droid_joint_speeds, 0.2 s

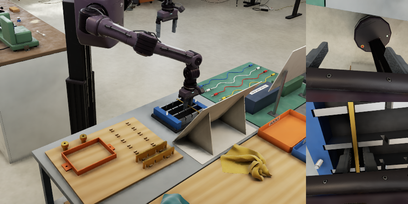R joints 82 16 -110 62 -66 3 -7, 564 -114 38, 0 0 -100, -57 -82 0, 22. L joints 142 22 -111 114 -70 43 151, 387 49 378, 0 1 -100, -51 -86 0, 110. Torso joints 844. Base. Camera 722 -1591 962, -20 83 -52, 97 26 5

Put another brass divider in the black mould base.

[0.09, 0.06, 0.05, 0.13, -0.09, 0.00, 0.05, 0.80, 0.00, 0.00, 0.00, 0.00, 0.00, 0.00, 0.00, 0.00, 0.000, 0.000, 0.000, 0.00]
